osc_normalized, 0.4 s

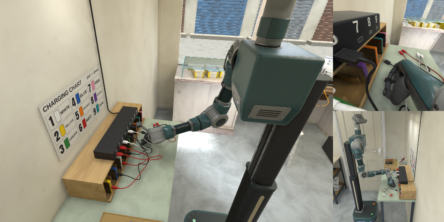R 493 -198 2, 52 -7 -85, -12 -99 0, 2, tips 18 34 106, 18 57 108, 7 44 69, -10 40 61, -21 40 55. Base. Camera 286 590 731, 8 -84 -54, -99 -12 3

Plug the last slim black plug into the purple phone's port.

[-0.001, 0.004, 0.088, 0.000, 0.000, 0.000, 1.00, -0.001, -0.025, 0.019, -0.001, 0.020, 0.010, 0.000, 0.001, -0.024, 0.001, 0.007, -0.010, -0.003, -0.001, -0.010, 0.000, 0.000, 0.000]
